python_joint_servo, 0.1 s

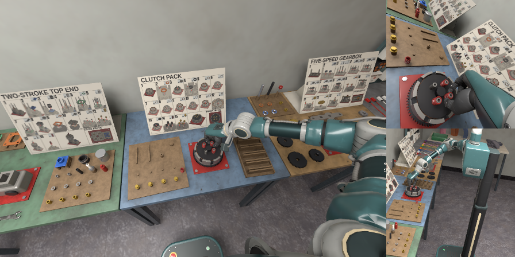R joints 64 60 -98 101 65 -27 6, 502 -179 882, 0 -1 -100, 72 70 0, 4, tips 16 34 124, 16 62 125, 6 44 68, -10 41 60, -21 40 55. Torso joints 815. Base. Head -11 53. Camera 126 -19 1528, 59 -11 -80, -19 -98 0
arm.servo_j([1.112, 1.046, -1.707, 1.758, 1.129, -0.464, 0.101])
arm.gripper.move(0.004)
arm.move_thumb(0.016, 0.034, 0.124)
arm.move_index(0.016, 0.062, 0.125)
arm.move_middle(0.006, 0.044, 0.068)
arm.move_ring(-0.010, 0.041, 0.060)
arm.move_little(-0.021, 0.040, 0.055)
torso.move(0.815)
base.move(0.000, 0.000, 0.000)
head.move(-0.192, 0.924)

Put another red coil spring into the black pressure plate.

arm.servo_j([1.114, 1.047, -1.706, 1.760, 1.132, -0.467, 0.100])
arm.gripper.move(0.005)
arm.move_thumb(0.016, 0.033, 0.124)
arm.move_index(0.016, 0.063, 0.125)
arm.move_middle(0.006, 0.044, 0.067)
arm.move_ring(-0.010, 0.042, 0.060)
